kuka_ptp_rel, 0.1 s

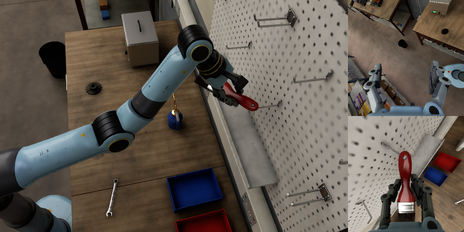R joints 85 34 55 -12 -108 -116, 569 -658 690, 30 -48 -82, -90 14 -41, 26. L joints 52 124 114 -66 95 -5, 256 495 815, 60 23 -77, -20 -89 -42, 104. Torso joints 703. Camera 53 -756 1344, 47 26 -84, 53 -84 4

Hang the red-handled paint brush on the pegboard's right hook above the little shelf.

R: PTP_REL {A1 -1.27, A2 0.49, A3 1.81, A4 1.12, A5 0.01, A6 -0.59}
R: GRIP(0.7)
L: PTP_REL {A1 0.00, A2 0.08, A3 0.02, A4 0.06, A5 -0.04, A6 0.00}
